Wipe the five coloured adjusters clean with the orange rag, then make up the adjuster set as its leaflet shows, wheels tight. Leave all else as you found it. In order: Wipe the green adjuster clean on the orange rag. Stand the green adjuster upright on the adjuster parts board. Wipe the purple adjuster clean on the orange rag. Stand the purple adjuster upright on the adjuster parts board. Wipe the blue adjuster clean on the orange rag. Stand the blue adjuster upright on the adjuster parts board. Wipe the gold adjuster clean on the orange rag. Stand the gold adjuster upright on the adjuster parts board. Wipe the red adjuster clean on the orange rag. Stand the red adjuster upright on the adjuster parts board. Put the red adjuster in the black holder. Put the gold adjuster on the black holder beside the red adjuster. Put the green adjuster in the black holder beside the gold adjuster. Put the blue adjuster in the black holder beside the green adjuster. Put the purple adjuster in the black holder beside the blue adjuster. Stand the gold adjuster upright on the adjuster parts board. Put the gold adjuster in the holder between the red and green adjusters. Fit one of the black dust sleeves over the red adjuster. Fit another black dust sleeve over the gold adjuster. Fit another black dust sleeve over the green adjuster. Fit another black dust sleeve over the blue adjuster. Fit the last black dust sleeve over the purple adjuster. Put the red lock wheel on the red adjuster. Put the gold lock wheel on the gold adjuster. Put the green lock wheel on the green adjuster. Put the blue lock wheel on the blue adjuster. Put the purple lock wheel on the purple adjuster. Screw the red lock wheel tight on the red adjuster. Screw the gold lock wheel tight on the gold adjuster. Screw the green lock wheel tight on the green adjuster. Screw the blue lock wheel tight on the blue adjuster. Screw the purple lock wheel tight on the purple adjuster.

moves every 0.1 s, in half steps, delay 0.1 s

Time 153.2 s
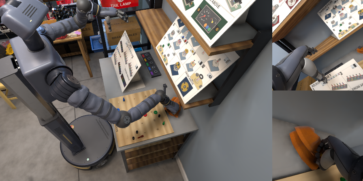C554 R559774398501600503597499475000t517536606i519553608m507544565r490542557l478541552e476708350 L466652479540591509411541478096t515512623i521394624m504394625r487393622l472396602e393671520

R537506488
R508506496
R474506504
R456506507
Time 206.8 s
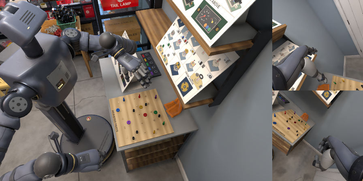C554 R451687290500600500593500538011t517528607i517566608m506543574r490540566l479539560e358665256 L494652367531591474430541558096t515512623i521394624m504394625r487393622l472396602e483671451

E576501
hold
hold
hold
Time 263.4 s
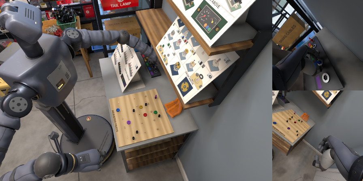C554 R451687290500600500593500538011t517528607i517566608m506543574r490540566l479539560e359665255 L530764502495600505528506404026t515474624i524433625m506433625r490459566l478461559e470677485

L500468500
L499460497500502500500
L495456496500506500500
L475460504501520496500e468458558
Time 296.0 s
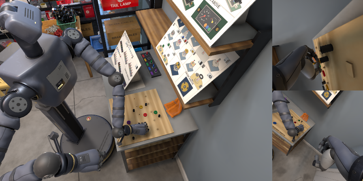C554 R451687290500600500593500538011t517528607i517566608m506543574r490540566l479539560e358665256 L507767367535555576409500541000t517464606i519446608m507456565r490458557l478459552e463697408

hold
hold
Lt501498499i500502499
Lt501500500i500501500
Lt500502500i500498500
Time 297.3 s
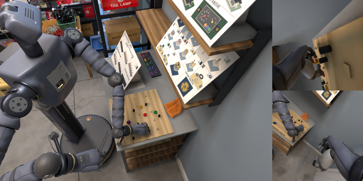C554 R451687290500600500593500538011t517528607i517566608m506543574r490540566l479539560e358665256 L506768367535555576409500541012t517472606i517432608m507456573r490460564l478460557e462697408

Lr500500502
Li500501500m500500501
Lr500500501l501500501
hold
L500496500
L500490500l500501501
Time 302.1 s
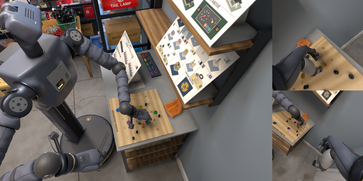C554 R451687290500600500593500538011t517528607i517566608m506543574r490540566l479539560e359665256 L505756365500600500401500484026t515474624i524432625m506432625r490460566l479461559e464708441

L498530499500492500500
L498538499500492500500
L499540502
L499536502500498500500
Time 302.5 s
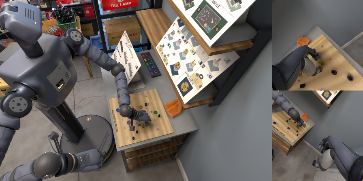C554 R451687290500600500593500538011t517528607i517566608m506543574r490540566l479539560e359665256 L505763365500600500402500479026t515474624i524432625m507432625r490460566l479461559e461711439

L500524500
L500512500e503498499
hold
hold
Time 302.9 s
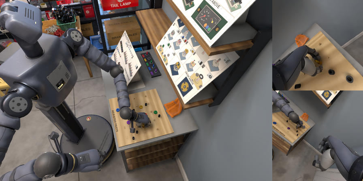C554 R451687290500600500593500538011t517528607i517566608m506543574r490540566l479539560e359665256 L505768365500600500402500478026t515474624i524432625m507432625r490460566l479461559e461711439

L500500500
hold
Lt500496500i500504500m500504500
Lt500495500i500505500
Li500505500m500505500
Lt500496500i500505500m500505500
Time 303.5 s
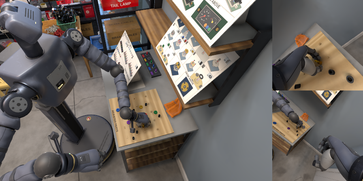C554 R451687290500600500593500538011t517528607i517566608m506543574r490540566l479539560e359665256 L505768365500600500402500478019t515470624i524436625m506436625r490460566l479461559e461711439

Lt500497500i500505500m500505500
Lt500496500i500505500m500505500
Lt500496500i500505500m500505500
Lt500496500i500506500m500505500
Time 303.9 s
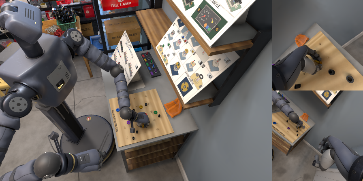C554 R451687290500600500593500538011t517528607i517566608m506543574r490540566l479539560e359665256 L505768365500600500402500478010t515466624i524442626m507442625r490460566l479461559e461711439

Lt499500500i500503500m500501500
Lt500495499i499502499m500502499r500500499
Lt501490497i499503498m499503498r500500497l500500498
Lt502487496i499504498m499505497
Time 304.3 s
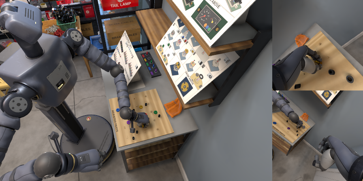C554 R451687290500600500593500538011t517528607i517566608m506543574r490540566l479539560e359665256 L505768365500600500402500478007t515466625i524444626m507443626r490460566l479461559e461711439

Lt501489496i499505498r500500497l501500497
Lt501490497i498507498m500506498r500500497
Li498508497r500500497l501499498e516482502
Lr500500497l500500498e533462502
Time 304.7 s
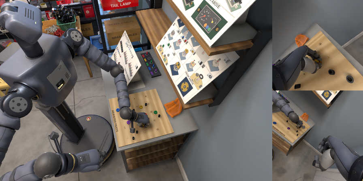C554 R451687290500600500593500538011t517528607i517566608m506543574r490540566l479539560e359665256 L505768365500600500402500478003t515463624i524444626m506445625r490460562l479461556e462710439

L500500500m500504498r500500497l500500498e540454500
Le539452497
Lt500490497r500499497l500499498e538450495
Le535448492
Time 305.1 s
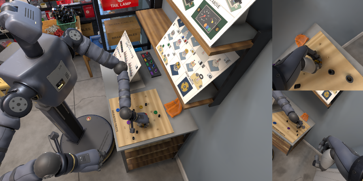C554 R451687290500600500593500538011t517528607i517566608m506543574r490540566l479539560e358665256 L505768365500600500402500478003t515463624i524445625m506445625r490460559l479460554e470700438

Le532448488
Lr499499499l500499499e526452486
hold
hold
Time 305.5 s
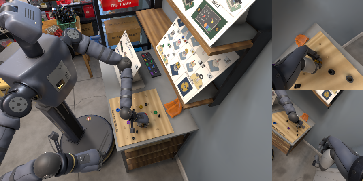C554 R451687290500600500593500538011t517528607i517566608m506543574r490540566l479539560e359665256 L505768365500600500402500478003t515463624i524445625m506445625r490459557l478459552e475691436

Lt501490497i498506498r500499499l500499499
hold
hold
L502496501
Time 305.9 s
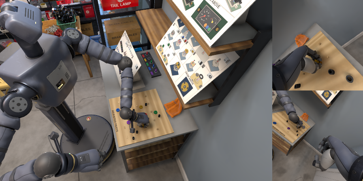C554 R451687290500600500593500538011t517528607i517566608m506543574r490540566l479539560e359665256 L505768365500600500402500478003t515463624i524444626m506445625r490458556l478458551e475691436

L501490503
L502474505
L506460513500498500500
L512446530501500498500e519466537
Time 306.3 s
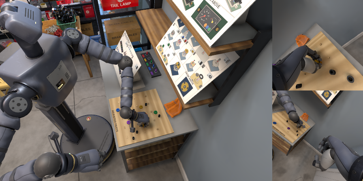C554 R451687290500600500593500538011t517528607i517566608m506543574r490540566l479539560e359665256 L505764366500600500402500478003t515463624i524444626m506445625r490458556l478458551e477689438

L520442550500504496500e521456559
L532452576500506496500
L541468596501504498500
L551482610e496472597
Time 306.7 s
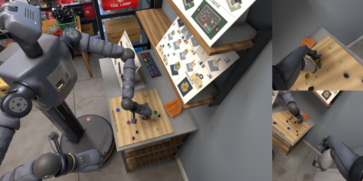C554 R451687290500600500593500538011t517528607i517566608m506543574r490540566l479539560e358665256 L510753379502600500402502480003t515463624i524444626m506445625r490458556l478458551e480681454

L556490614500498500500e490470597
L557496617501494503500e484472590
L559494618501492503500e481472580
L560494616501490503500e478476573
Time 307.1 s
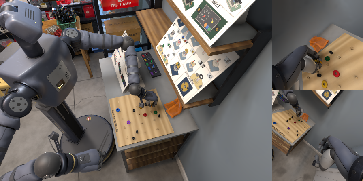C554 R451687290500600500593500538011t517528607i517566608m506543574r490540566l479539560e358665256 L522751403501600501402502478003t515463624i524444626m506445625r490458556l478458551e477675473

L557496617500488504500e477478564
L556498614500484506500e479480552
L554496614500478506500e484484539
L550496612500472504500e484488532
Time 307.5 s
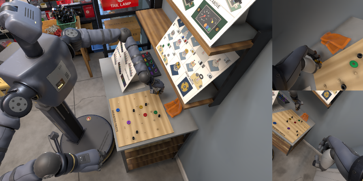C554 R451687290500600500593500538011t517528607i517566608m506543574r490540566l479539560e358665256 L534751428498600501405498468003t515463624i524444626m506445625r490458556l478458551e472671485

L542494611500468504500e485490529
L522496615500462504500e483492530
L501498618499458502500e475492538
L479500620500454500500e468488546
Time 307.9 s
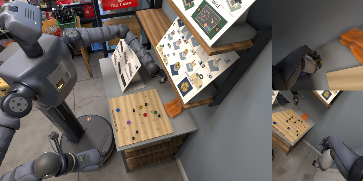C554 R451687290500600500593500538011t517528607i517566608m506543574r490540566l479539560e358665256 L541750452494600499417495445003t515463624i524444626m506445625r490458556l478458551e468669492

L464498621500452500500
L459498617501448498500
L459502617501446498500
L458504615501444496500
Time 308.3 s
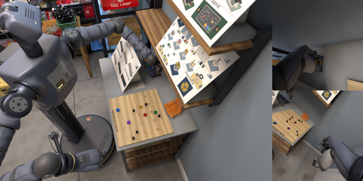C554 R451687290500600500593500538011t517528607i517566608m506543574r490540566l479539560e359665256 L534750477496600497442495419003t515463624i524444626m506445625r490458556l478458551e460667502

L460504615501444496500
L459506613503444497500
L459508611503444497500
L463510608503444497500e484494513
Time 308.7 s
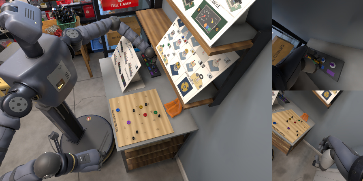C554 R451687290500600500593500538011t517528607i517566608m506543574r490540566l479539560e359665256 L526751502500600497480498402003t515463624i524444626m506445625r490458556l478458551e453666508

L469514602503446497500e494498504
L488522591504448501500
L501532577502452505500
L506534553500468504500
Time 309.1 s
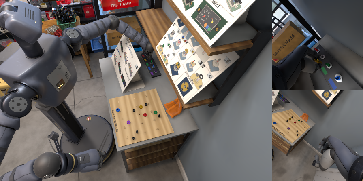C554 R451687290500600500593500538011t517528607i517566608m506543574r490540566l479539560e358665256 L521755523501600500519499402003t515463624i524444626m506445625r490458556l478458551e456669505

L501530532501482503500
L498518516
L498508506
L499502502
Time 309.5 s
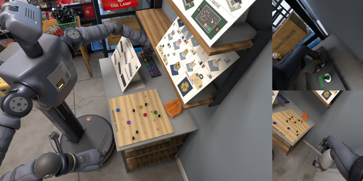C554 R451687290500600500593500538011t517528607i517566608m506543574r490540566l479539560e358665256 L521760529500600500531500405003t515463624i524444626m506445625r490458556l478458551e459672501

hold
hold
hold
L501504498503500499500
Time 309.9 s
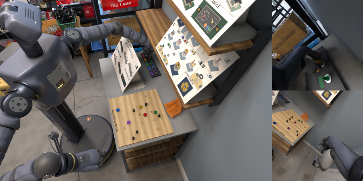C554 R451687290500600500593500538011t517528607i517566608m506543574r490540566l479539560e358665256 L521761529500600500531500405003t515463624i524444626m506445625r490458556l478458551e459673501

L501508498504502500500
L501512496506502500500
L501512496506502500500
hold
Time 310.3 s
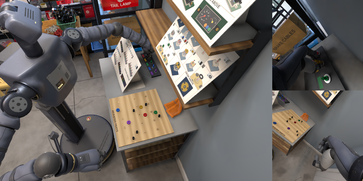C554 R451687290500600500593500538011t517528607i517566608m506543574r490540566l479539560e358665256 L521762529500600503530503405003t515463624i524444626m506445625r490458556l478458551e460674500

Lt500491497i498507497r500499500
hold
hold
hold
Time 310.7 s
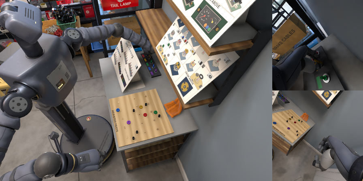C554 R451687290500600500593500538011t517528607i517566608m506543574r490540566l479539560e358665256 L521763529500600504529504404003t515463624i524444625m506445625r490457556l478458551e460674500

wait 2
L497500501
hold
L497504501
L500506500
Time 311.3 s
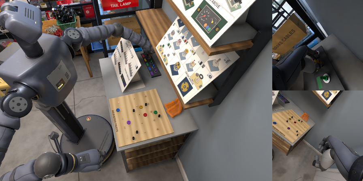C554 R451687290500600500593500538011t517528607i517566608m506543574r490540566l479539560e358665256 L521763529500600504529504404003t515463624i524444625m506445625r490457556l478458551e459674500

L500508500
L500508500
hold
L500504500
